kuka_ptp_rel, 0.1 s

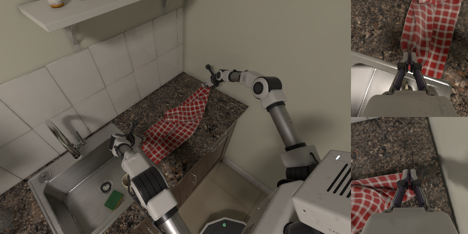R joints 119 32 55 3 -21 -26, 780 -581 1018, 66 -11 -75, -17 -99 0, 3. L joints 112 -11 49 53 -54 87, 759 -3 1010, 19 -64 -75, -96 -27 -1, 3. Torso joints 671. Camera 232 248 1835, 46 -45 -76, -72 -69 -3

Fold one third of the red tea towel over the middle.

R: PTP_REL {A1 2.47, A2 0.09, A3 1.32, A4 -2.30, A5 0.85, A6 1.92}
R: GRIP(6.1)
L: PTP_REL {A1 1.99, A2 0.13, A3 1.48, A4 2.05, A5 0.50, A6 0.81}
L: GRIP(0.0)
